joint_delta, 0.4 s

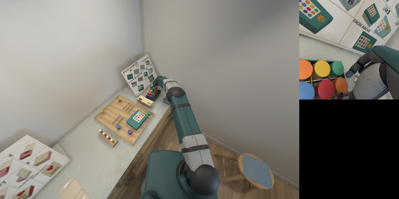R joints -18 73 50 21 -11, 787 243 51, 4 -10 -99, 90 44 -1, 23, tips 15 20 125, 15 73 126, 6 45 65. Torso joints 689. Base. Head 9 51. Camera 16 185 815, 62 10 -78, 16 -99 0

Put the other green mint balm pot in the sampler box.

R487359692450529503t500498500i500502500m500500508 B500500500
